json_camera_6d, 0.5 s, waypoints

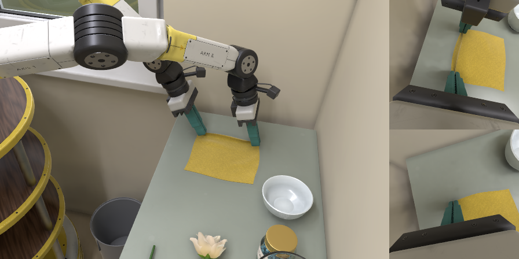R 178 33 1030, 26 78 57, -24 62 -74, 2. L 19 1 1055, 43 76 49, -24 62 -75, 2. Camera 1499, 4 -76 -65
{"right": {"position": [0.178, 0.033, 1.030], "rotation": [0.934, -0.056, -0.352, -0.243, 0.623, -0.744], "gripper": 0.002}, "left": {"position": [0.019, 0.001, 1.055], "rotation": [0.870, -0.202, -0.450, -0.243, 0.619, -0.747], "gripper": 0.002}}

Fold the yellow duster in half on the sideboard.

{"right": {"position": [0.175, 0.018, 0.999], "rotation": [0.934, -0.056, -0.352, -0.244, 0.622, -0.744], "gripper": 0.004}, "left": {"position": [0.018, -0.013, 1.025], "rotation": [0.872, -0.196, -0.448, -0.243, 0.622, -0.745], "gripper": 0.004}}
